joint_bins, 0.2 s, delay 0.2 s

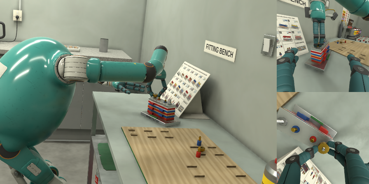R joints 110 37 -54 63 78 -104 -82, 630 -84 129, 1 0 -100, -64 77 0, 22, tips 0 -20 145, 12 19 146, -12 19 146. L joints 73 65 -59 111 15 4 144, 556 10 129, 42 -90 -9, -91 -42 0, 126, tips 0 75 145, 12 -74 147, -12 -74 147. Torso joints 367. Base. Camera -487 -1551 583, 55 80 -24, 84 -54 11

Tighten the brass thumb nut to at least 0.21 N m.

128 128 128 128 128 128 128 59 128 126 128 128 132 128 128 132 128 128 128 128 128 128 128 128 255 128 128 128 128 128 128 128 128 128 128 128 128 128
